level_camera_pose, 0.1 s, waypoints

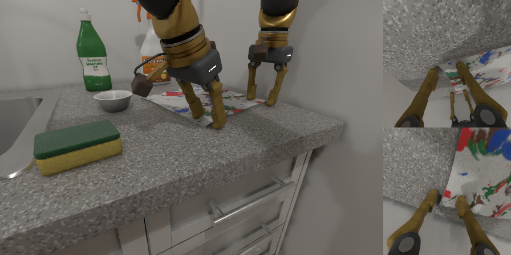R 181 129 466, 0 100 5, -66 -4 75, 40. L 32 127 330, 31 90 31, -66 -3 75, 40. Camera 1057, 0 42 91, 100 -1 0
R545532367500600505434496575040 L508532333531590531434497575040

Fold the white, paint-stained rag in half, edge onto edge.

R545534367500600505433497574030 L508533333531590531434497575030
